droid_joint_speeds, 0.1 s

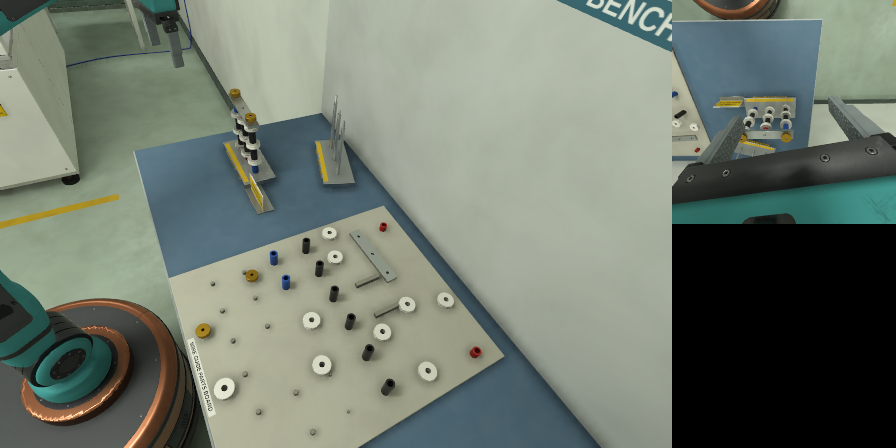R joints -19 -3 80 0 103 19, 567 176 320, 0 0 -100, 0 100 0, 110. Base. Camera 304 -654 701, 48 45 -75, 76 -64 10

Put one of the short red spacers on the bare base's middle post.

[0.11, -0.03, 0.09, -0.03, -0.14, -0.03, 0.06, 0.000, 0.000, 0.00]
